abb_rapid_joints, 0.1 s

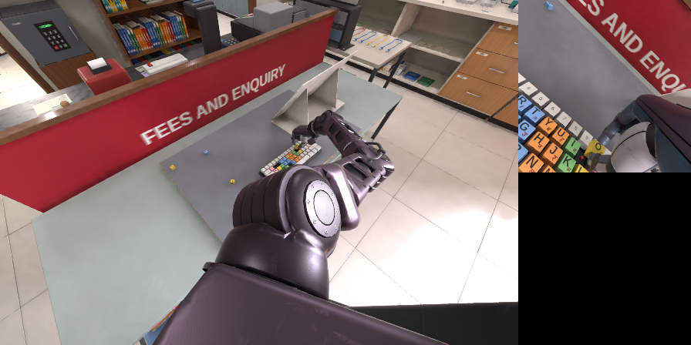R joints -50 43 60 60 94 -49 -50, 87 -670 76, 0 0 -100, 87 -49 0, 4, tips 13 29 104, 13 52 105, 5 38 55, -8 34 49, -18 34 44. Torso joints 714. Base. Head -72 54. Camera 70 -73 675, 18 -55 -81, -95 -30 0
MoveAbsJ [-49.8,43.1,59.7,60.1,93.6,-48.6,-50.2], vmax, fine, tool0;
g_MoveTo 3.9;
Set_thumb [12.7,28.5,104.2];
Set_index [13.1,52.4,105.1];
Set_middle [5.4,37.8,54.5];
Set_ring [-8.3,34.3,48.8];
Set_little [-18.1,34.5,44.4];
Set_torso [714.3];
Set_base [0.0,0.0,0.0];
Set_head [-72.4,54.3];

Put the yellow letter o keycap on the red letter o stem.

MoveAbsJ [-49.7,42.7,59.5,60.4,93.4,-48.3,-50.2], vmax, fine, tool0;
g_MoveTo 0.0;
Set_thumb [12.9,34.8,102.4];
Set_index [13.9,46.6,103.4];
Set_middle [5.4,37.3,54.8];
Set_ring [-8.4,34.0,49.4];
Set_little [-17.9,34.5,44.4];
Set_base [0.0,-0.1,0.0];
